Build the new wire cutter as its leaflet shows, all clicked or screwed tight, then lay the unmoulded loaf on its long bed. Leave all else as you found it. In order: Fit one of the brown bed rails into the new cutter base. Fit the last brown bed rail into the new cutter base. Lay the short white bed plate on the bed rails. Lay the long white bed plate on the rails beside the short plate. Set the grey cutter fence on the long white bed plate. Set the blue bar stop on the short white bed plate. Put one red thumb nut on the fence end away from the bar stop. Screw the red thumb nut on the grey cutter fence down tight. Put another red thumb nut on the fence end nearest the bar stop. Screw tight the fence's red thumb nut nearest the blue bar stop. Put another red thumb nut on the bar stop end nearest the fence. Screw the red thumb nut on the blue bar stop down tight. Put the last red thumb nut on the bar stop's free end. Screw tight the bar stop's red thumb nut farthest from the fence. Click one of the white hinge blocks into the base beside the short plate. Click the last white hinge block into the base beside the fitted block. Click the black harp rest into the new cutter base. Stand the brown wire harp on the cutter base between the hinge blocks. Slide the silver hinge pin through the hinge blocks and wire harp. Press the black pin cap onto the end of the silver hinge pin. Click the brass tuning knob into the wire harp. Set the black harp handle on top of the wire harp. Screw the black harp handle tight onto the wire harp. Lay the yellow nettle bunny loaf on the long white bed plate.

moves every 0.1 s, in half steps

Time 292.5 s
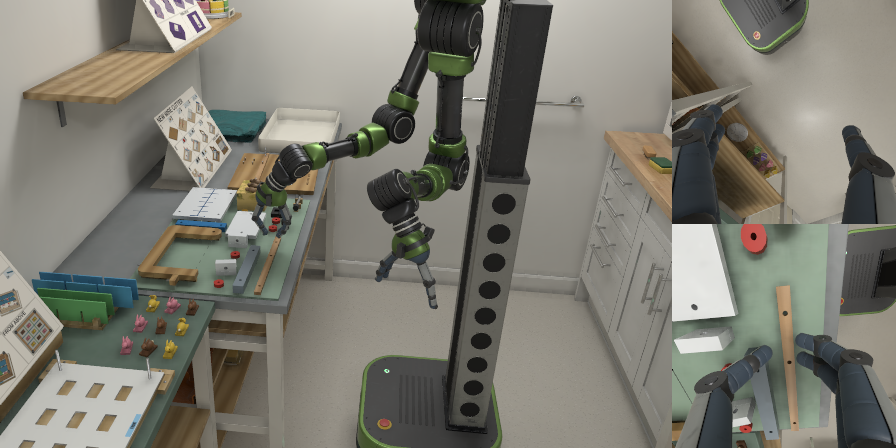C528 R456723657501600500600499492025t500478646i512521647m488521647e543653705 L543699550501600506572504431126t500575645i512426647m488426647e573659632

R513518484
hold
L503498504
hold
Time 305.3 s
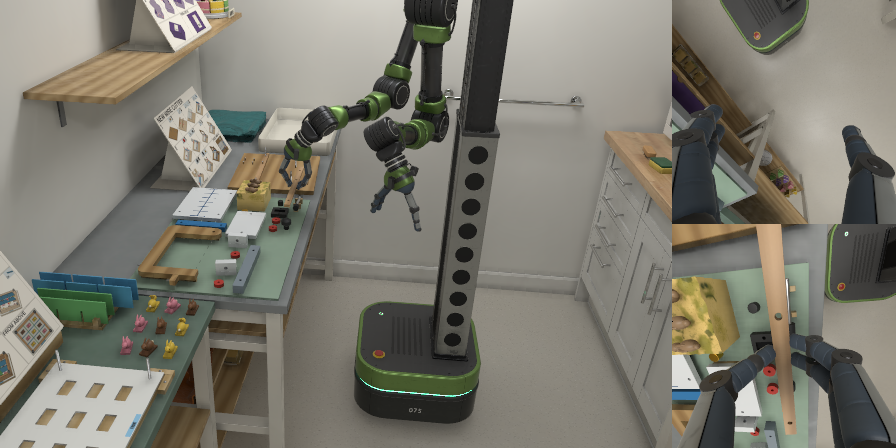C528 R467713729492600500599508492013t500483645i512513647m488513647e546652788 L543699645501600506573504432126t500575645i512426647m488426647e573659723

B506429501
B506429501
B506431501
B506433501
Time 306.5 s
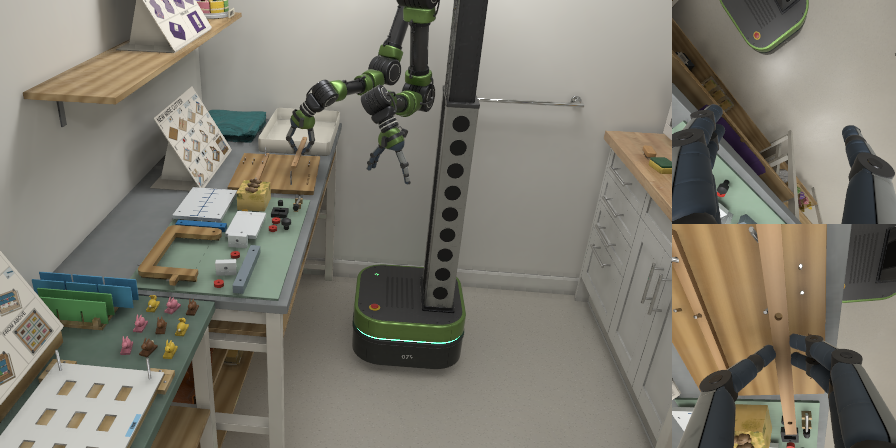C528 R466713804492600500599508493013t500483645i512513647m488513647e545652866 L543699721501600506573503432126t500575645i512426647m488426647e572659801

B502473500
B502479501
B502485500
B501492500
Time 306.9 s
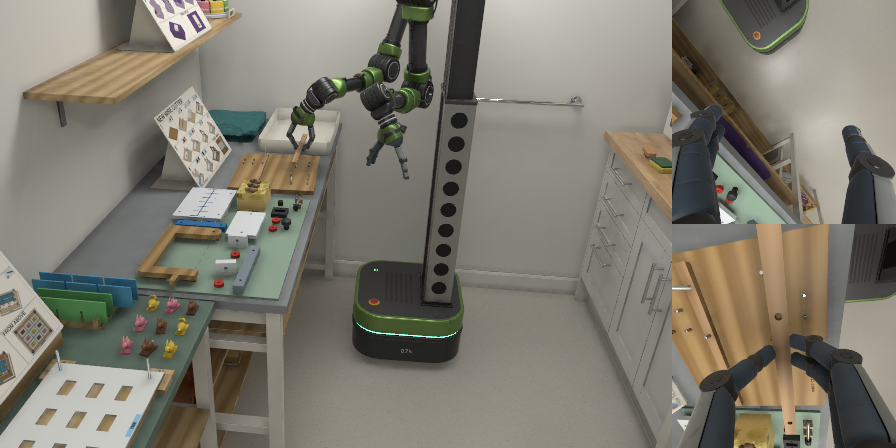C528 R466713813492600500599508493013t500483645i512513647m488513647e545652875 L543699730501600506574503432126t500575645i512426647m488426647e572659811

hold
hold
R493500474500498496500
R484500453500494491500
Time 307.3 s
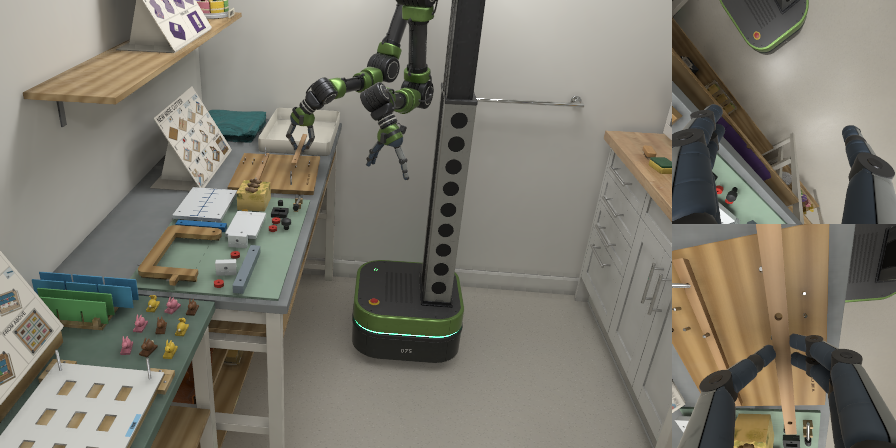C528 R465714810493600500600507494013t500483645i512513647m488513647e544652875 L543699729501600506574504432126t500575645i512426647m488426647e571659812

R478498443500494491500
R478498450500494491500
R488496467
R495496484
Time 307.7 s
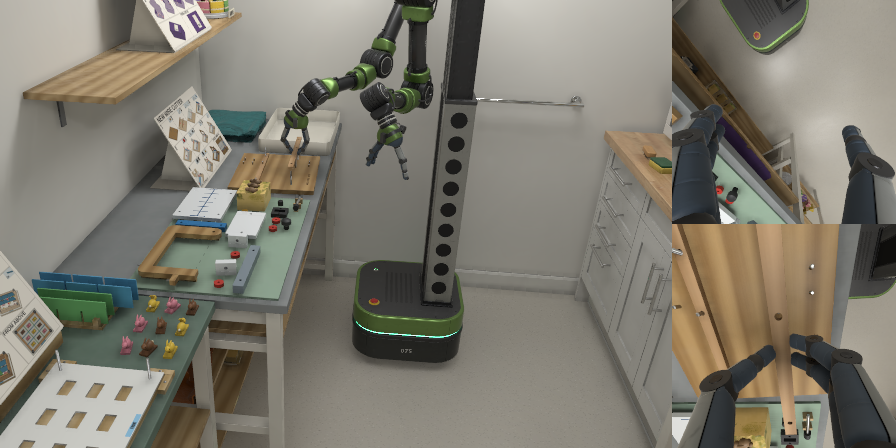C528 R462714802498600500600502497013t500483645i512513647m488513647e537646867 L543699729501600506574504432126t500575645i512426647m488426647e572659812

hold
hold
hold
hold
hold
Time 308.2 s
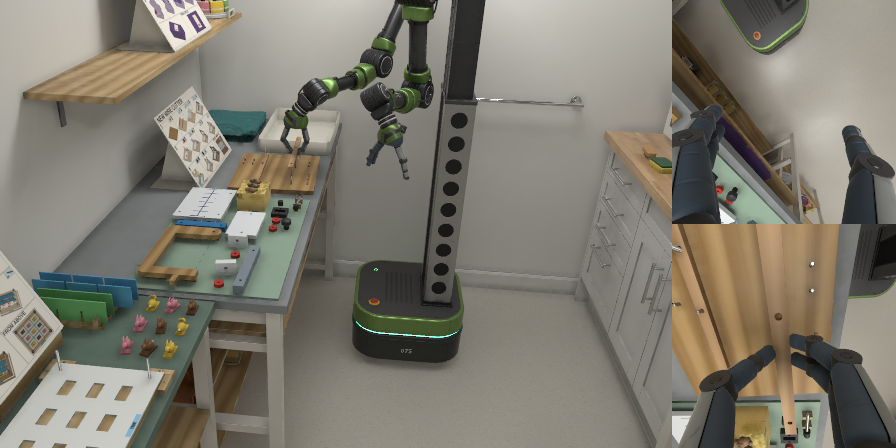C528 R462713802498600500600502497013t500483645i512513647m488513647e537645866 L543699729501600506574504432126t500575645i512426647m488426647e572659812

hold
R501500503
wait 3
R502512505
R502524505
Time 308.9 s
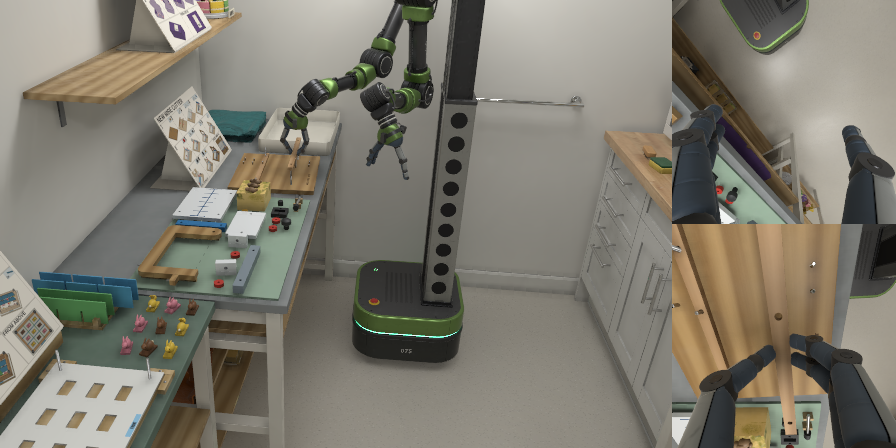C528 R462715802498600500600502497013t500483645i512513647m488513647e536645866 L543699729501600506574504432126t500575645i512426647m488426647e572659812

R502526505
R503520504498500499500
R503516504
R503512504
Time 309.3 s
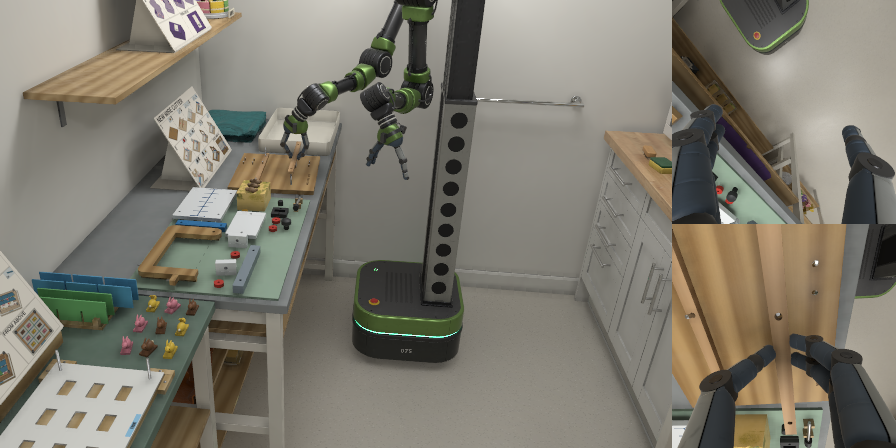C528 R462719803499600500600501497013t500483645i512513647m488513647e536645866 L543699729501600506574504432126t500575645i512426647m488426647e572659812

R501508503
hold
hold
hold
R502512501
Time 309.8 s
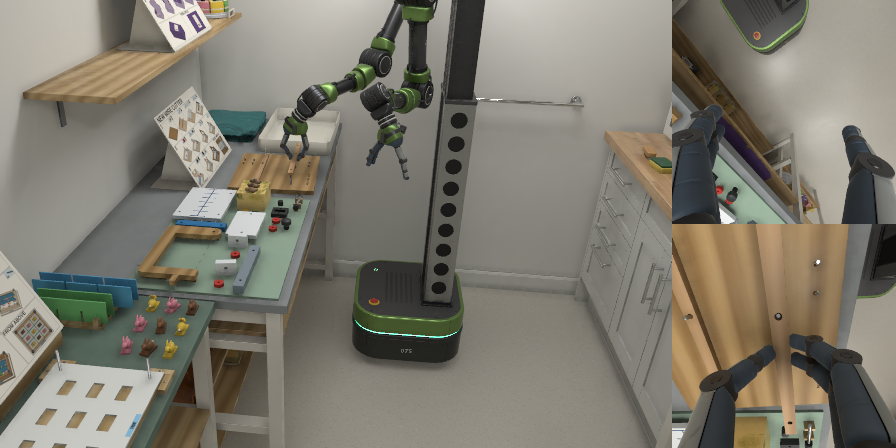C528 R462720803499600500600501497013t500483645i512513647m488513647e536645866 L543699729501600506574504432126t500575645i512426647m488426647e572659812

R502524501
R504536502
R504538502
R502540501
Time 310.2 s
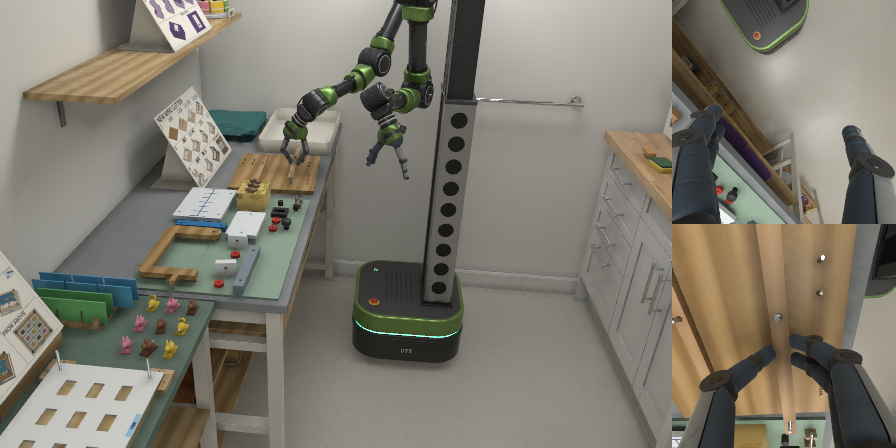C528 R462725803499600500600501497013t500483645i512513647m488513647e535644864 L543699729501600506574504432126t500575645i512426647m488426647e572659812

R502538501
R502532501499500502500
R504526502
hold
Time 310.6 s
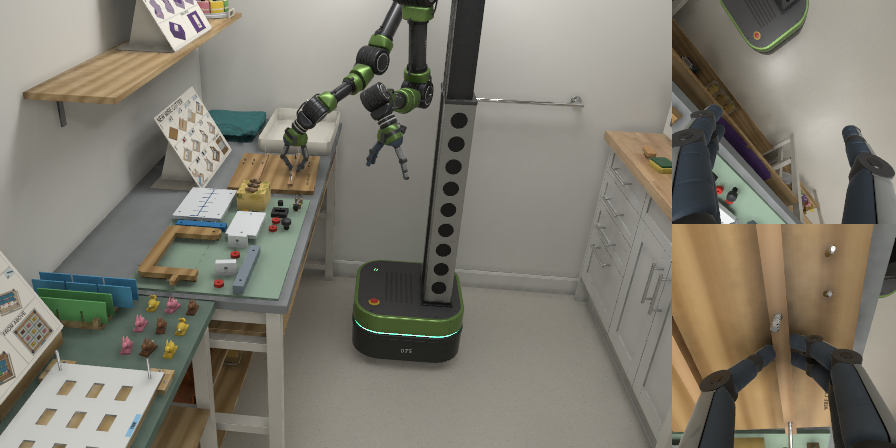C528 R462731803498600500600502497013t500483645i512513647m488513647e533642862 L543699729501600506574504432126t500575645i512426647m488426647e572659812

hold
hold
hold
R501502503t500508497i500493497m500493497
Rt500500499i500499500m500499500
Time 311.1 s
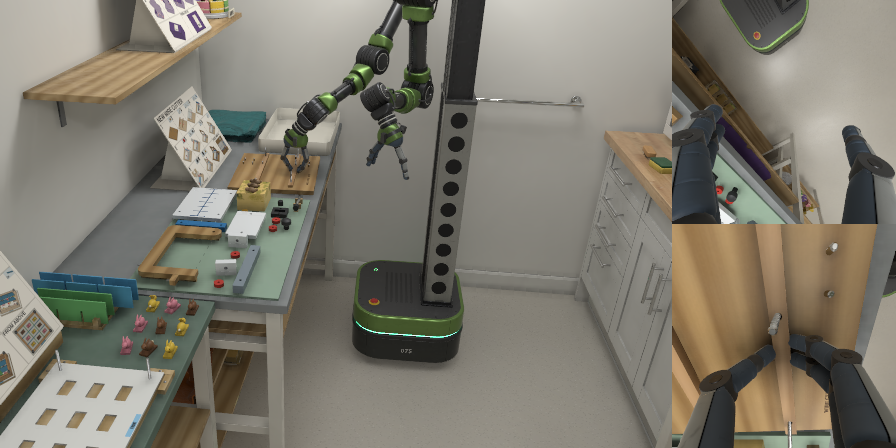C528 R462732802498600500600502497013t500483646i512513646m488513646e533641862 L543699729501600506574504432126t500575645i512426647m488426647e572659812

Rt500498500i500501500m500502500
Rt500498500i500503500m500503500
Rt500497500i500505500m500505500
Rt500495500i500508500m500508500
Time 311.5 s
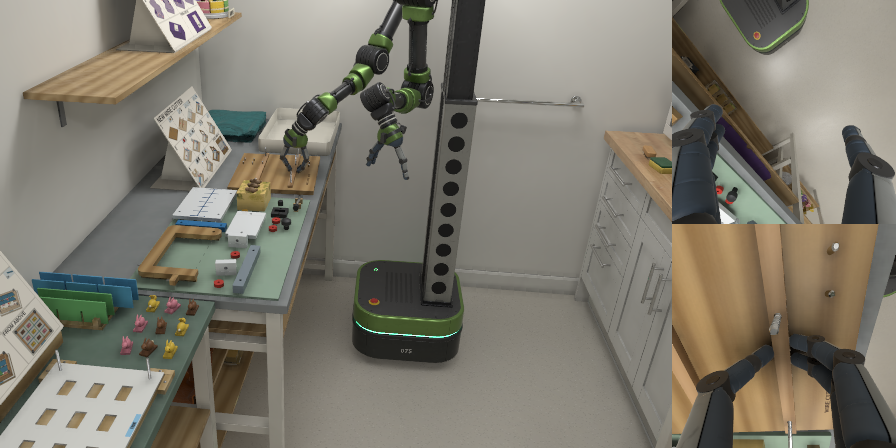C528 R461732802498600500600502497017t500480645i512515646m488515646e532641862 L543699729501600506574504432126t500575645i512426647m488426647e572659812

Rt500494500i500509500m500509500
Rt500495500i500509501m500509501
Rt500496500i500507501m500507501
Rt500501500i500504501m500503501
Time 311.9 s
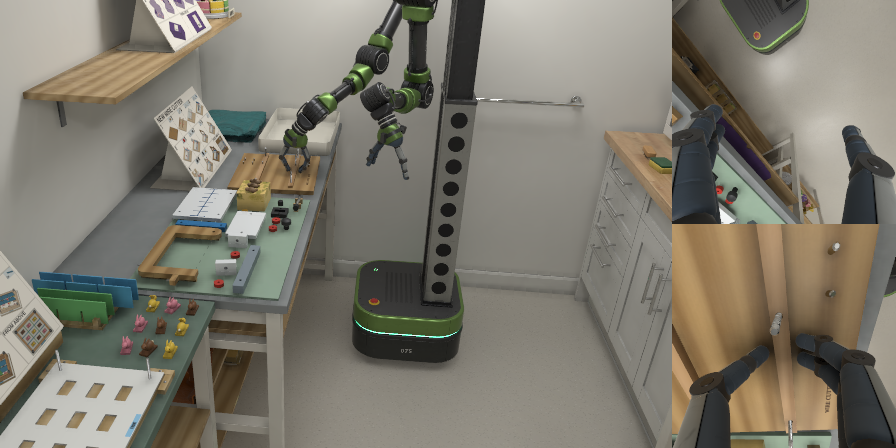C528 R461732802498600499600502497030t500474645i512522646m488522646e532641862 L543699729501600506574504432126t500575645i512426647m488426647e572659812

Rt500506499i500497500m500497500
Rt500512496i500492498m500492498
Rt500516495i500488497m500488497
Rt500498501i500502501m500502501
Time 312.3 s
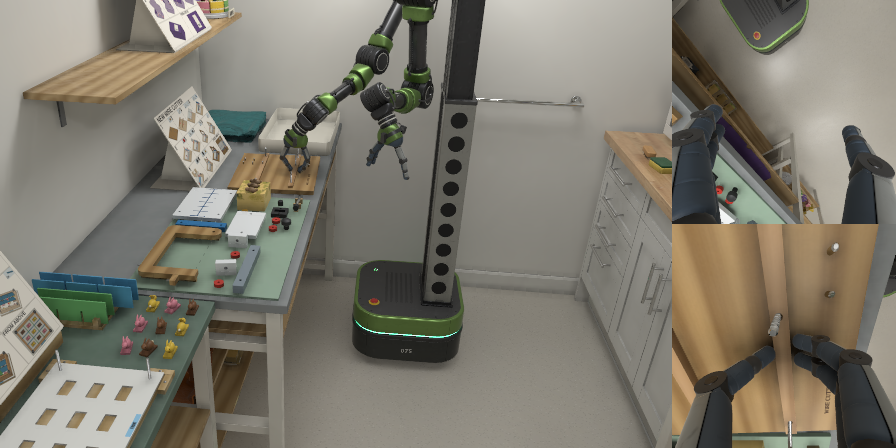C528 R462732803498600500600502497015t500483643i512516644m488516645e532641862 L543699729501600506574504432126t500575645i512426647m488426647e572659812

R504492502t500493503
R504480502t500492503i500507502m500507502
R504462502t500489501i500513501m500513501
R502440501t500484500i500517500m500517500
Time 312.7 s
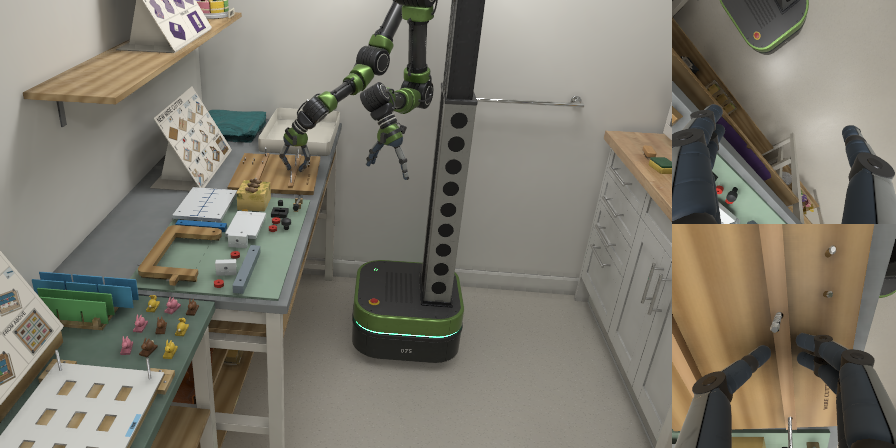C528 R462729802498600500600502497031t500475646i512523647m488523647e533642863 L543699729501600506574504432126t500575645i512426647m488426647e572659812

R503424504t500478500i500522500m500522500
R501410503t500475500i500525500m500525500
R503412504t500474500i500526500m500526500
R502424501
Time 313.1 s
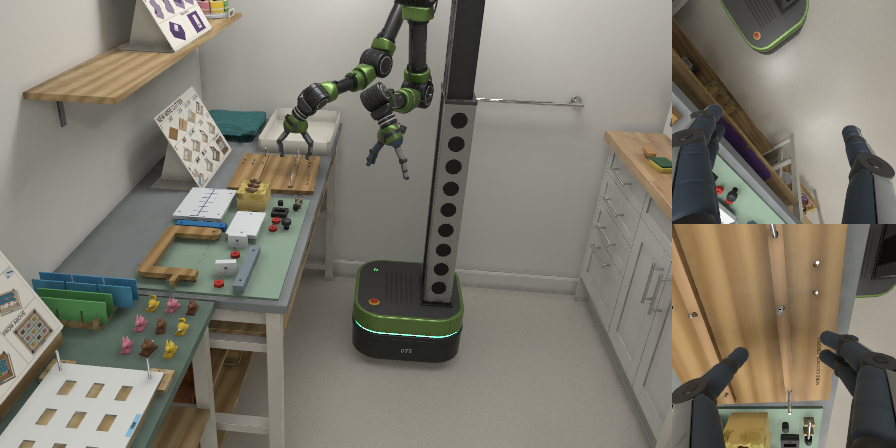C528 R462716803498600499600502497087t500447646i512551647m488551647e537646867 L543699729501600506574504432126t500575645i512426647m488426647e572659812

R504448502
hold
hold
hold
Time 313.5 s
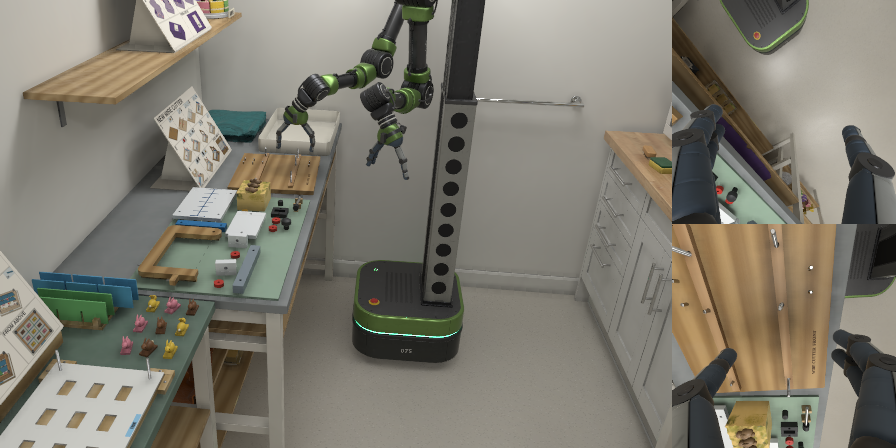C528 R462710803498600500600502497106t500438646i512561647m488561647e537646867 L543699729501600506574504432126t500575645i512426647m488426647e572659812

hold
B500501500
B501506500
B502513500
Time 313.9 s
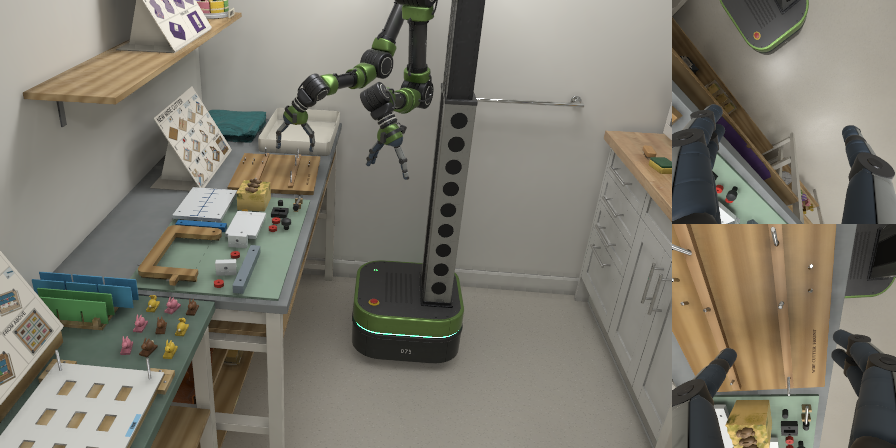C528 R462709802498600499600502497106t500437646i512561647m488561647e537646866 L543699728501600506574503432126t500575645i512426647m488426647e571659811

B502520500
B503527500
B504534500
B505540500
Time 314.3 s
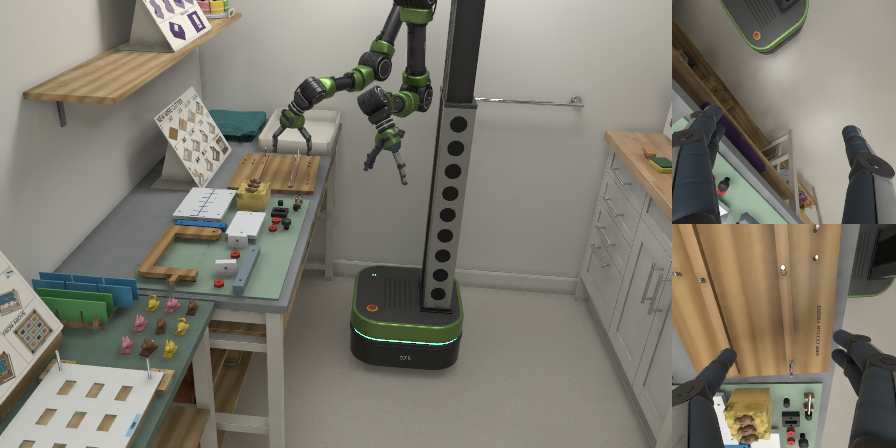C528 R459709789498600499600502497106t500437646i512561647m488561647e535646855 L540699715501600506574503432126t500575645i512426647m488426647e569659799

B505544500
B506548500
B506553500
B506556500
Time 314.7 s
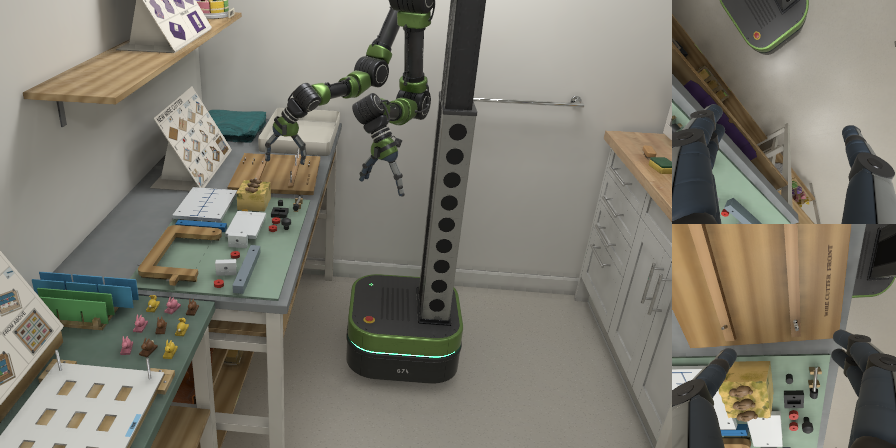C528 R455709767498600499600502497106t500437646i512561647m488561647e531646834 L536699693501600506574504432126t500575645i512426647m488426647e565659779

B507558500
B507560500
B507562500
B507561500
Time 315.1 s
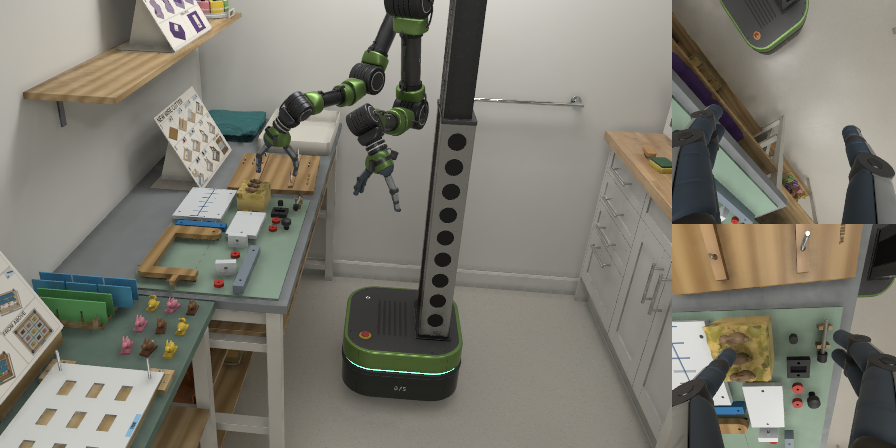C528 R450710740498600500600502497106t500437646i512561647m488561647e526646808 L531699667501600506574504432126t500575645i512426647m488426647e560659752

B508560500
B507559500
B506557500
B506554500
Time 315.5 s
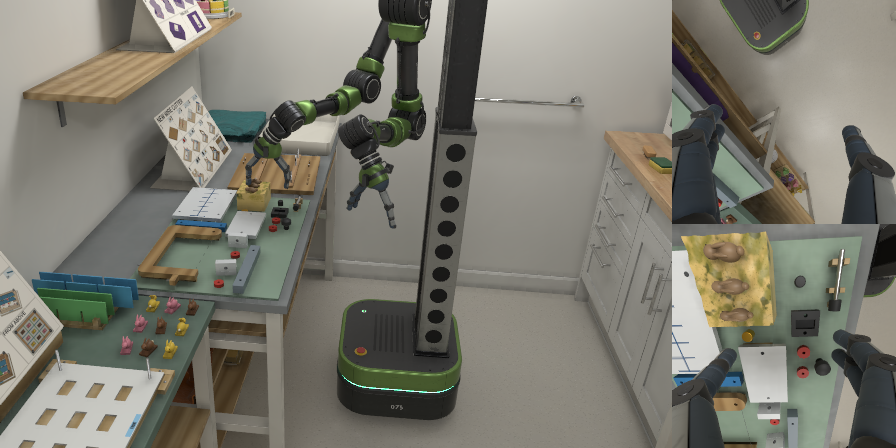C528 R445710715498600500600502497106t500437646i512561647m488561647e521646782 L526699641501600506574504432126t500575645i512426647m488426647e555659727

B506550500
B505545500
B505540501
B504535501
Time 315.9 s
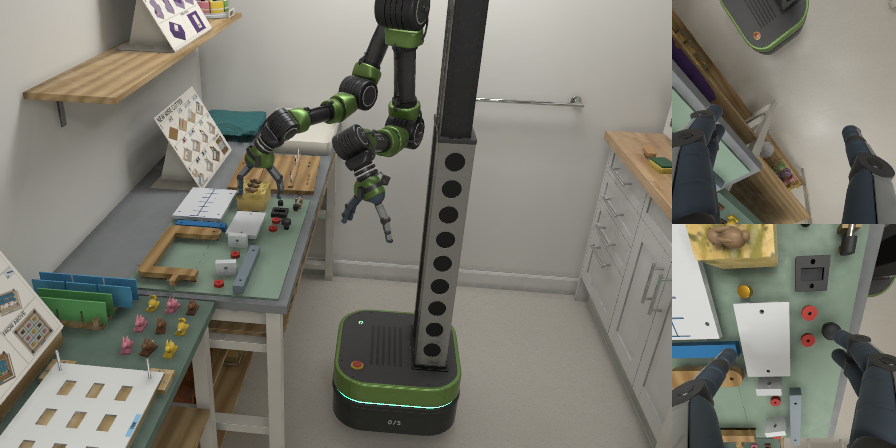C528 R441710695498600500600502497106t500437646i512561647m488561647e517646762 L523699622501600506574504432126t500575645i512426647m488426647e552658707

B503528500
B502522499
B502515500
B501508500
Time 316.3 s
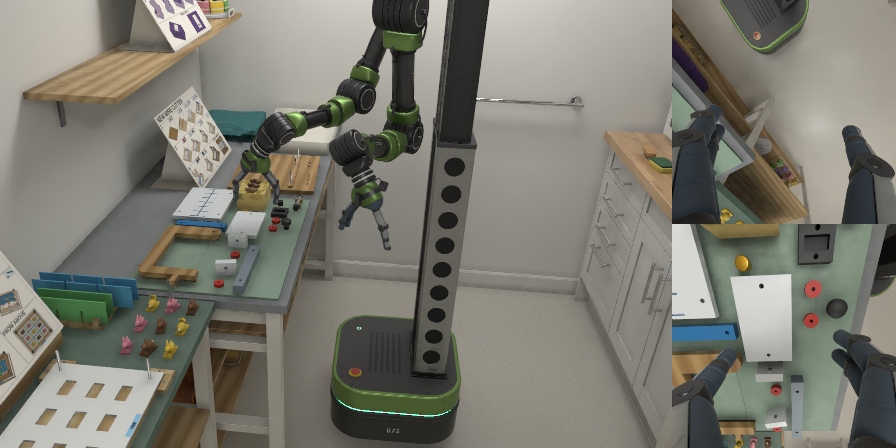C528 R440710687498600500600502497106t500437646i512561647m488561647e515646752 L521699613501600506574504432126t500575645i512426647m488426647e550658697

hold
hold
hold
hold
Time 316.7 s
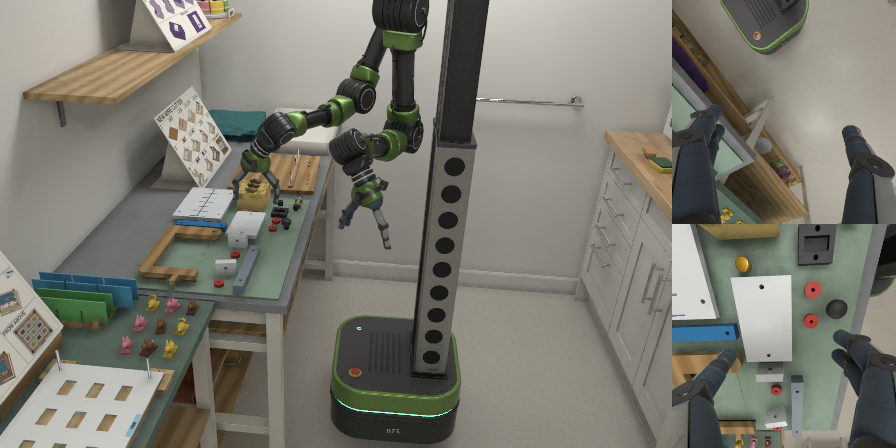C528 R440709688498600499600502497106t500437646i512561647m488561647e515646752 L521699614501600506574504432126t500575645i512426647m488426647e550658696

hold
R492516512501502498500
R480534526499504497500
R470552541498506495500
